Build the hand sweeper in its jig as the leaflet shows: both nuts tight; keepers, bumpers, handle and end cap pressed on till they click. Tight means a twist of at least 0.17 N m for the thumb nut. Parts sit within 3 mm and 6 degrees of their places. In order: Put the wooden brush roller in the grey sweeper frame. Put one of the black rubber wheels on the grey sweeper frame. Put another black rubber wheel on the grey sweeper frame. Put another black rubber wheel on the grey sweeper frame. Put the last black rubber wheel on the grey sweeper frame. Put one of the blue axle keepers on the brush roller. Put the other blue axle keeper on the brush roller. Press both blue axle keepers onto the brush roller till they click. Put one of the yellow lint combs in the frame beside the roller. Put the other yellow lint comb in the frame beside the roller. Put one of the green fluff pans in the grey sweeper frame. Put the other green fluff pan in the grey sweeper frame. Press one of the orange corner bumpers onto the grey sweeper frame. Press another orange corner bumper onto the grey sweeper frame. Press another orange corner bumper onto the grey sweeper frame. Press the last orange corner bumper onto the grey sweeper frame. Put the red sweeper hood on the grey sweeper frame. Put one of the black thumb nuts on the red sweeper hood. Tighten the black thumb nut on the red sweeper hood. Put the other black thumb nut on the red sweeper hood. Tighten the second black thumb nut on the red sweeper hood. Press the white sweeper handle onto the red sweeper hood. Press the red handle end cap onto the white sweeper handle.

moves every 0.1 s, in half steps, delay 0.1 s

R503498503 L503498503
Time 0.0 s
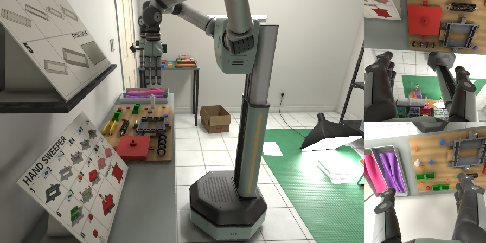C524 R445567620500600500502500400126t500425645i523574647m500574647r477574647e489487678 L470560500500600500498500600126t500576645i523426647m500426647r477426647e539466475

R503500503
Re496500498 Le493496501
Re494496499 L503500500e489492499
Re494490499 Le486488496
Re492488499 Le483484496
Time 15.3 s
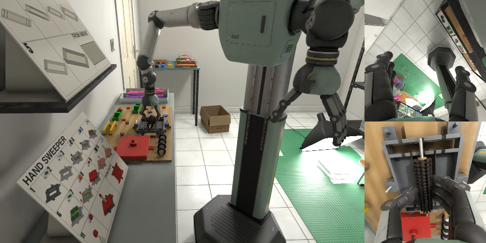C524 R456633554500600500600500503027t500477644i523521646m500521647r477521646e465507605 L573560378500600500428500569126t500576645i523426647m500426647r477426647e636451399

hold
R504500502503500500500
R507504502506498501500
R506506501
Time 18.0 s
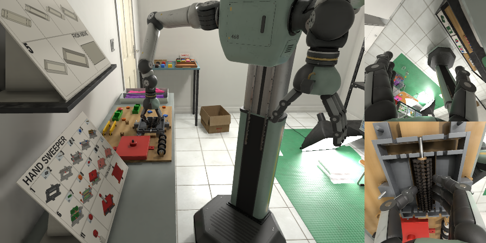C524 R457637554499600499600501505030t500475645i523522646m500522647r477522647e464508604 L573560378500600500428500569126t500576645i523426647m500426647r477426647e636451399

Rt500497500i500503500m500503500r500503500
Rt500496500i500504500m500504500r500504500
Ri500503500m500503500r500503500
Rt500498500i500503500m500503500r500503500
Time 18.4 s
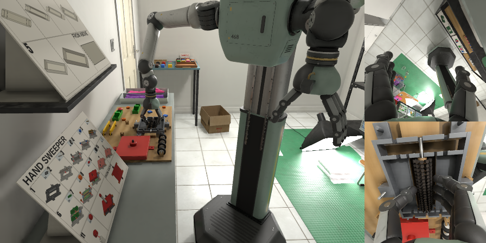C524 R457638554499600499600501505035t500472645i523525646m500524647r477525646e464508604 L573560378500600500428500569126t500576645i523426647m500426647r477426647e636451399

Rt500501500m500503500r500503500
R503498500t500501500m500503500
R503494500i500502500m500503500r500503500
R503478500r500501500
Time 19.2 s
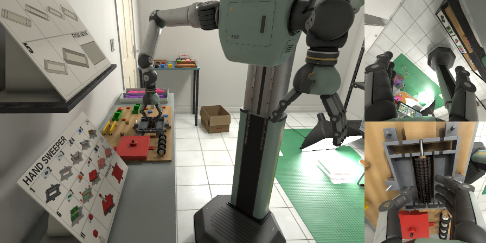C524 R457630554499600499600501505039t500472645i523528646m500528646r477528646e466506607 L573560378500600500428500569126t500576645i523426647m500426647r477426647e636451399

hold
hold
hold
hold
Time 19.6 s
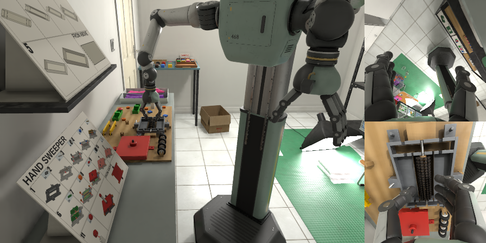C524 R457628554499600499600501505039t500471645i523528646m500527646r477528646e467505608 L573560378500600500428500569126t500576645i523426647m500426647r477426647e636451399

Rm500501500
Rt500493502i500511503m500507502r500511503
Rt500478505i500535502m500522504r500534502
Rt500463503i500554495m500537502r500553495
Rt500463499i500561483m500539498r500560483
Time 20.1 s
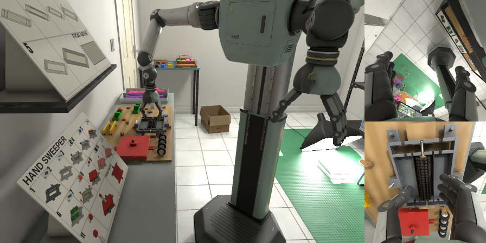C524 R457628554499600499600501505062t500461648i523547650m500540650r477547650e467505608 L573560378500600500428500569126t500576645i523426647m500426647r477426647e636451399

Rt500469496i500544481m500528496r500544481
Ri500520489r500522488
Ri500508494r500511492
hold
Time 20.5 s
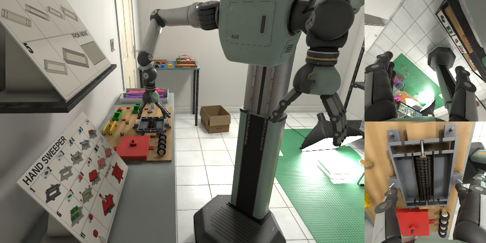C524 R457628554500600499600501505126t500427646i523597634m500573647r477599633e467505608 L573560378500600500428500569126t500576645i523426647m500426647r477426647e636451399

R503496500t500500499i500505495m500499500
R503480500t500505500m500495500
R502462499500504500500t500508500m500491500
R506460492500512500500t500510500m500490500
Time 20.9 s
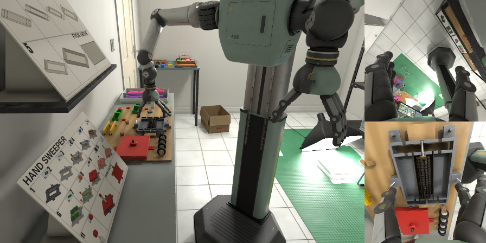C524 R457625554499600499600501504125t500428646i523601630m500570647r477601630e468504609 L573560378500600500428500569126t500576645i523426647m500426647r477426647e636451399

R512466480500524500500t500510499m500489499
R521480457500550500500t500508499i500501500m500489499
R532492435500576500500t500507499m500489499
R537500425502590499500t500506500m500489500
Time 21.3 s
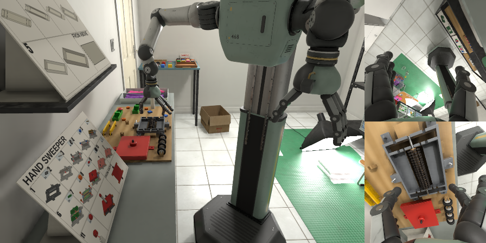C524 R460620547499600499597501477101t500439645i523603629m500557646r477601630e468504609 L573560378500600500428500569126t500576645i523426647m500426647r477426647e636451399

R539502421500596497500t500507500m500489501e446520425
R539502418500596500500t500507500m500489501
R538500417500596500500t500508500m500488500
R539504421500592500500t500509500m500488500
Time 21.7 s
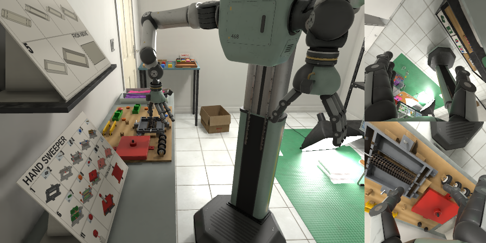C524 R468620530499600500559500420081t500445645i523603629m500544647r477601630e457508594 L573560378500600500428500569126t500576645i523426647m500426647r477426647e636451399

R535508427500586500500t500509500m500489500
R526518447500564500500t500509500m500489500
R517530470499538498500t500509500m500488500
R508534488499518498500t500509500m500488500
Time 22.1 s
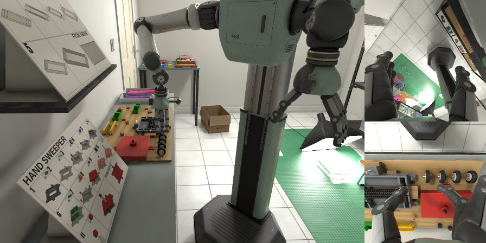C524 R474623516500600501509501400059t500454645i523603629m500531647r477601630e450514577 L573560378500600500428500569126t500576645i523426647m500426647r477426647e636451399

R503532497500506500500t500509500m500494500
R500520503t500510500m500495500
R501506502t500511500m500497500
Rt500512500
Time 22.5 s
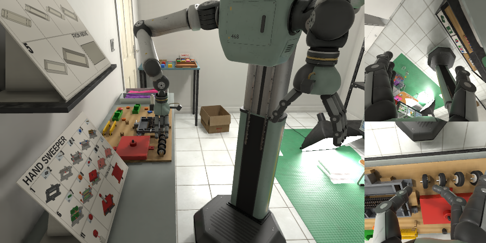C524 R475629516500600501504501400041t500464645i523603629m500522647r477601630e450518573 L573560378500600500428500569126t500576645i523426647m500426647r477426647e636451399

Rt500513500
Rt500507498i500499501m500489496
Rt500502500i500499500m500499500
Rt500502499i500499500m500501500
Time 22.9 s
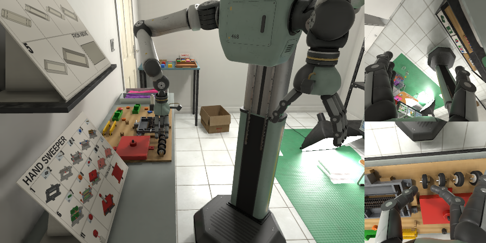C524 R475629515500600501504501400023t500476645i523603629m500516645r477601630e450518573 L573560378500600500428500569126t500576645i523426647m500426647r477426647e636451399

Rt500502500i500501499
Rt500503500
R501500502
hold
hold
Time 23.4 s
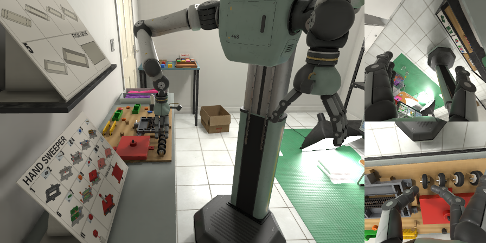C524 R475629515500600501504501400024t500478645i523603628m500519646r477601630e450518573 L573560378500600500428500569126t500576645i523426647m500426647r477426647e636451399

hold
R501498502
R501504502t500502500m500498500
R498518501t500504500m500496500e498504491
R500528503t500504500e498508488
R501524502t500504500m500496500e498508488
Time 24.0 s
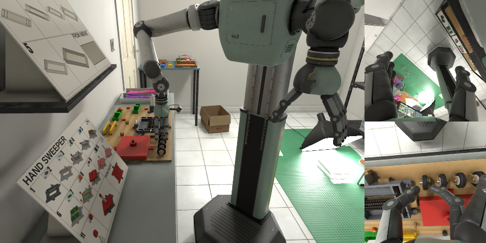C524 R475632515500600501504501400020t500480645i523603629m500517646r477601630e450519572 L573560378500600500428500569126t500576645i523426647m500426647r477426647e636451399

R501516502t500504500m500496500
Rt500504500m500496500
Rt500504500m500496500
Rt500504500m500496500
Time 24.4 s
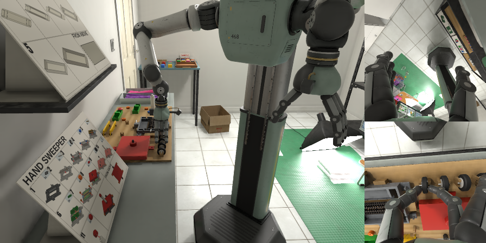C524 R475635515500600501504501400011t500484645i523603629m500513646r477601630e450520571 L573560378500600500428500569126t500576645i523426647m500426647r477426647e636451399

Rt500501500m500499500
Rt500503499i500498502m500494498
R501492502t500506497i500494505m500490495r500497502
R503476500t500508496m500487494r500494505
R500462503i500494505r500492507
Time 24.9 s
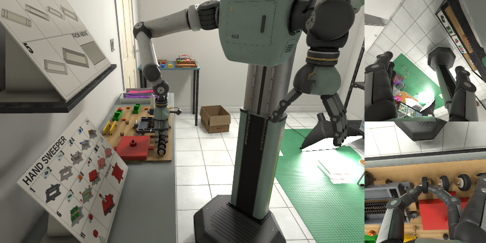C524 R475634515500600501504501400009t500486645i523602630m500512646r477601631e450520571 L573560378500600500428500569126t500576645i523426647m500426647r477426647e636451399

R492458509t500508497i500494505m500488495r500494505
R477460519i500494505r500495503
R456464534i500493505
R435470546r500498501
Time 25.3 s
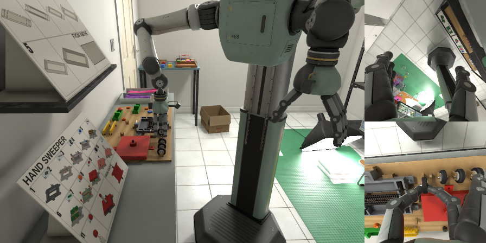C524 R472626517500600500504500400007t500486644i523595636m500511646r477591638e450515576 L573560378500600500428500569126t500576645i523426647m500426647r477426647e636451399

R421472558
R421476558i500496502r500503498
R431486549i500495503
R448500535
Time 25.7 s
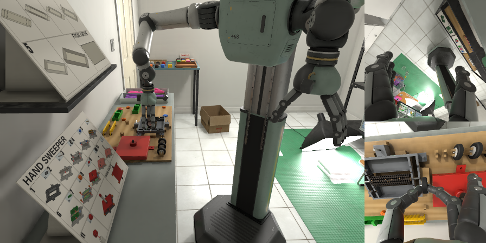C524 R456620528500600500504500400007t500486644i523589640m500511646r477585643e455509591 L573560378500600500428500569126t500576645i523426647m500426647r477426647e636451399

R470516520i500495503
R488524510
R499528506
R503522503
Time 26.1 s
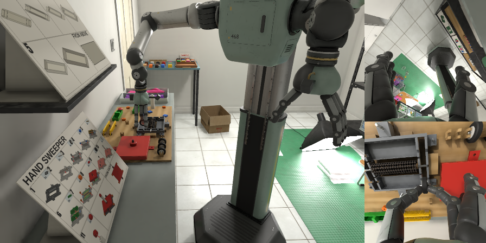C524 R448623533500600500504500400007t500486644i523583643m500511646r477586642e457509593 L573560378500600500428500569126t500576645i523426647m500426647r477426647e636451399

R503510503
hold
hold
hold
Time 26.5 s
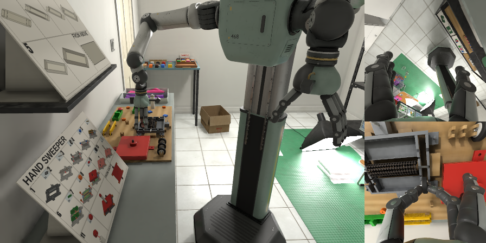C524 R448626534500600501504501400007t500486644i523582644m500511646r477586642e456510592 L573560378500600500428500569126t500576645i523426647m500426647r477426647e636451399

hold
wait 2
R500502500496500501500
R500506500493500501500
R501510502494502499500
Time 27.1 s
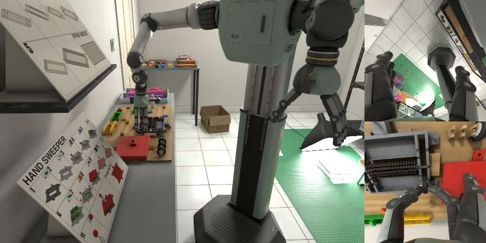C524 R448626534500600499504499400007t500486644i523582644m500511646r477586642e457510593 L573560378500600500428500569126t500576645i523426647m500426647r477426647e636451399

R500510503
R498514501
R500516500
R502518499
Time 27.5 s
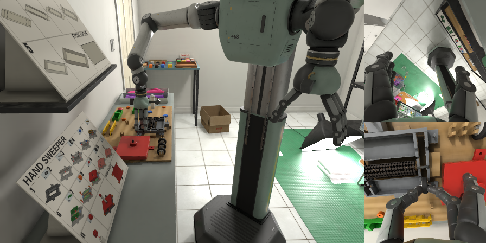C524 R448629534500600497503497400007t500486644i523582644m500511646r477586642e457510593 L573560378500600500428500569126t500576645i523426647m500426647r477426647e636451399

R502516499
R503512500
R503508500
R501506502e494498489
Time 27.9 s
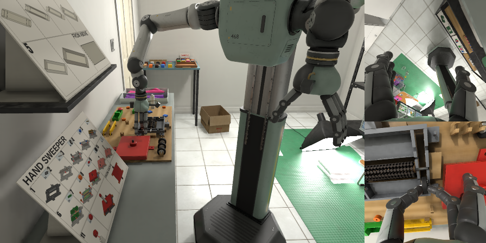C524 R448633533500600497503497400007t500486644i523582644m500511646r477586642e456512591 L573560378500600500428500569126t500576645i523426647m500426647r477426647e636451399

R501504502
hold
hold
Rt500506498m500491496r500502499
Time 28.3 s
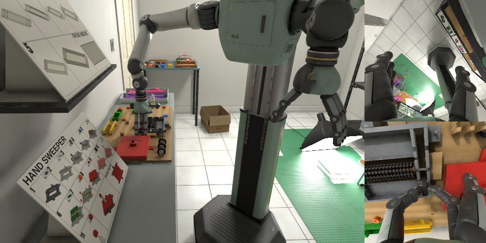C524 R448634533500600497503497400007t500487644i523582644m500511646r477586642e456512590 L573560378500600500428500569126t500576645i523426647m500426647r477426647e636451399

Rt500502499m500497499r500501500
R501498502t500499500m500501500
Rr500499500
Rt500499500
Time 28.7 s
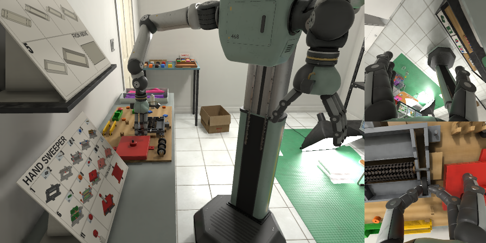C524 R448634533500600497503497400010t500486644i523582644m500513646r477586642e456512590 L573560378500600500428500569126t500576645i523426647m500426647r477426647e636451399

Rt500499500m500501500
Rt500496500i500501499m500503500r500504498
Rt500493500i500508495m500507500r500506496
Rt500494500i500512492m500506500r500512492
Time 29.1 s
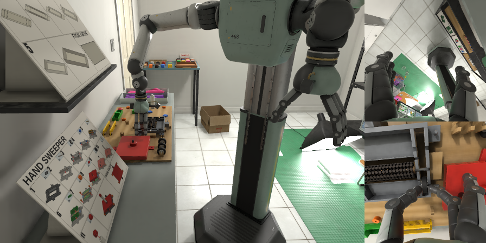C524 R448634533500600497503497400014t500483645i523582644m500515646r477582644e456511590 L573560378500600500428500569126t500576645i523426647m500426647r477426647e636451399

Ri500513491r500516489
Ri500513491
Ri500510493r500510493
Ri500507495
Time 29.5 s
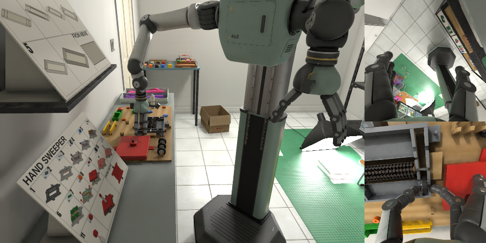C524 R448634533500600497503497400024t500479645i523598633m500520647r477595635e456511590 L573560378500600500428500569126t500576645i523426647m500426647r477426647e636451399

R503496500r500504496
R503492500i500501499r500505495
R503478500
R504464499
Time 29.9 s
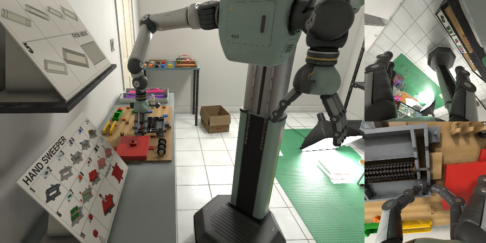C524 R448633534500600497503497400024t500478645i523602630m500520647r477600631e456511591 L573560378500600500428500569126t500576645i523426647m500426647r477426647e636451399

R512458493
R520462481
R540470457r500501500
R562476433503498500500
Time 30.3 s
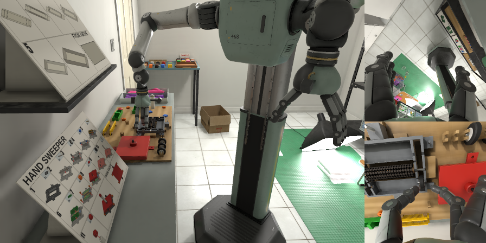C524 R451625530500600497503497400024t500478645i523602629m500520647r477602629e457509593 L573560378500600500428500569126t500576645i523426647m500426647r477426647e636451399

R574482420
R578486415504500499500e463520406
R574492420e469520396
R565500431503500500500e476522403
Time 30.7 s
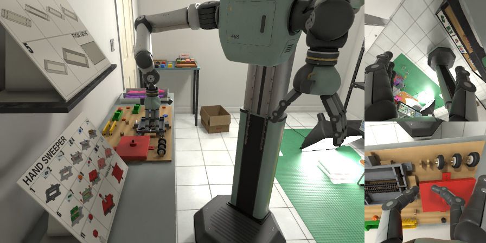C524 R466622513500600499504499400024t500478645i523602629m500520647r477603629e451512579 L573560378500600500428500569126t500576645i523426647m500426647r477426647e636451399

R547514453e487522428
R526528475
R511532491
R504530499
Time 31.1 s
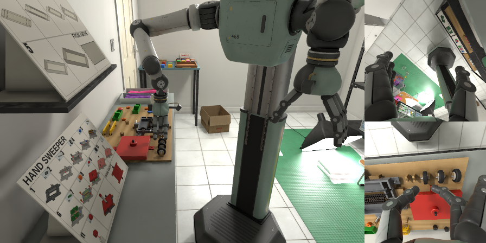C524 R475626504500600500504500400024t500478645i523602629m500520647r477603629e448517563 L573560378500600500428500569126t500576645i523426647m500426647r477426647e636451399

R503518500
hold
hold
hold
hold
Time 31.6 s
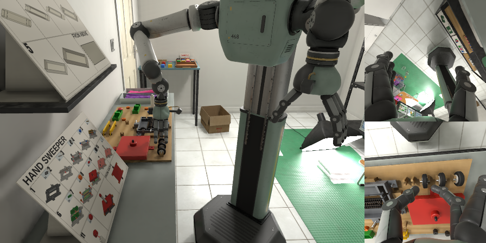C524 R475629504500600500504500400024t500478645i523602629m500520647r477603629e448519562 L573560378500600500428500569126t500576645i523426647m500426647r477426647e636451399

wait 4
R500500503
hold
hold
hold
R501512502t500503500m500497500
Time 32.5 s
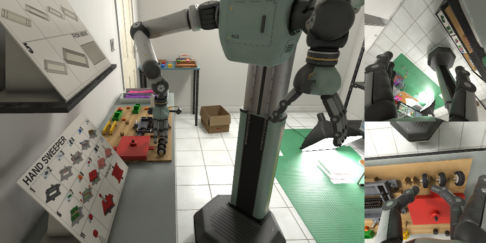C524 R475629504500600500504500400024t500478645i523602629m500520647r477603629e448519562 L573560378500600500428500569126t500576645i523426647m500426647r477426647e636451399

R501526502t500504500m500495500
R501526502
R503520503t500504500m500495500
Rt500504500m500495500
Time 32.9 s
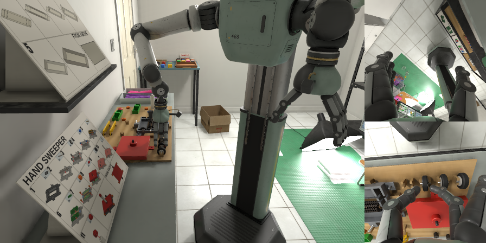C524 R475634504500600500504500400018t500481645i523602629m500516647r477603629e448522561 L573560378500600500428500569126t500576645i523426647m500426647r477426647e636451399

R501502502t500504500m500495500
Rt500504500m500495500
Rt500504500m500498500
Rt500502499m500496498
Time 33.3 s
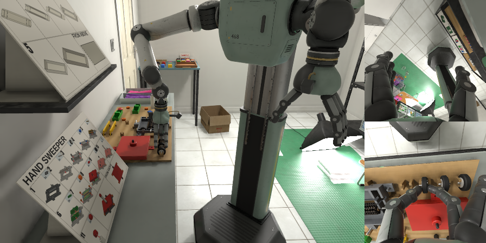C524 R475635504500600500504500400010t500485645i523602629m500512647r477603629e448522561 L573560378500600500428500569126t500576645i523426647m500426647r477426647e636451399

R501496502t500505498i500497503m500491496r500497502
R501482502t500507497i500494505m500486494r500494505
R501468502i500494505m500487494r500494505
R499460508t500508497i500494505r500494505
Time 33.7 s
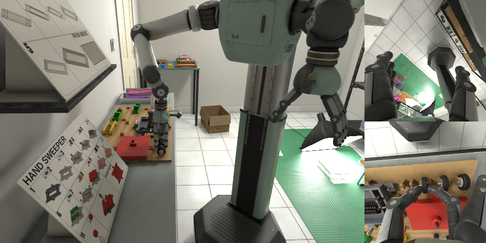C524 R475633504500600500504500400008t500486645i523600631m500511646r477600631e448522561 L573560378500600500428500569126t500576645i523426647m500426647r477426647e636451399

R497460521i500494505r500494505
R491464546i500494505m500488495r500493505
R485468572i500494504r500493505
R477470592
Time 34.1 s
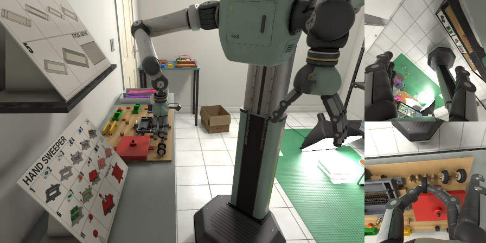C524 R474625509500600500504500400007t500486645i523593637m500510646r477593637e449517569 L573560378500600500428500569126t500576645i523426647m500426647r477426647e636451399

R474474600i500498501r500494504
R477482589
R485492570
R492508540
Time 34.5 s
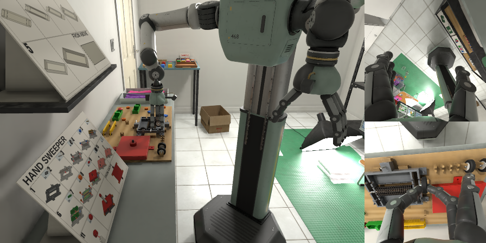C524 R468620529500600500504500400007t500486645i523585643m500510646r477586642e456510591 L573560378500600500428500569126t500576645i523426647m500426647r477426647e636451399

R497522521
R499528506
R501528502
R503518500
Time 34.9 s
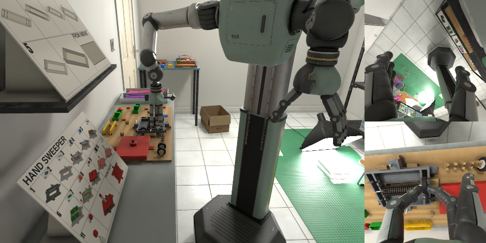C524 R467624534500600500504500400007t500486645i523584643m500510646r477585642e458510595 L573560378500600500428500569126t500576645i523426647m500426647r477426647e636451399

hold
hold
hold
R501498502
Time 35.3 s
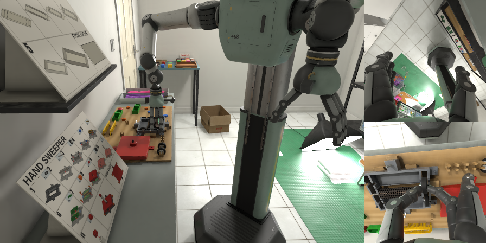C524 R467626534500600500504500400007t500486645i523584643m500510646r477585642e458511594 L573560378500600500428500569126t500576645i523426647m500426647r477426647e636451399

hold
hold
R501504502497500500500
R500508503493500501500
R500510503
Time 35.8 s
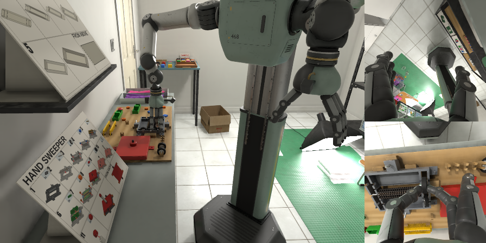C524 R467627534500600499504499400007t500486645i523584643m500510646r477585642e458511595 L573560378500600500428500569126t500576645i523426647m500426647r477426647e636451399

R501510502
R500512500
R500514500
R502516499e493504488
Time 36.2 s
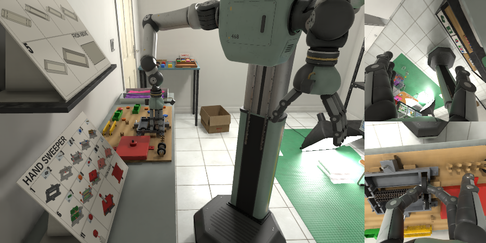C524 R466630534500600497504497400007t500486645i523584643m500510646r477585642e458511595 L573560378500600500428500569126t500576645i523426647m500426647r477426647e636451399

R503516500e491502486
R501514502
R501512502
hold
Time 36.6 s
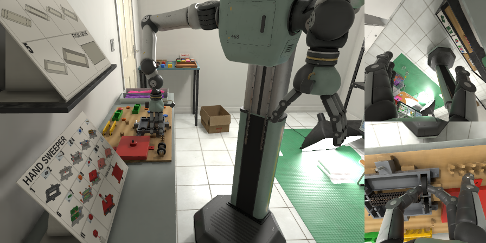C524 R466633534500600497504497400007t500486645i523584643m500510646r477585642e457512593 L573560378500600500428500569126t500576645i523426647m500426647r477426647e636451399

R501502502
hold
hold
hold
Rt500504498i500502499m500494498
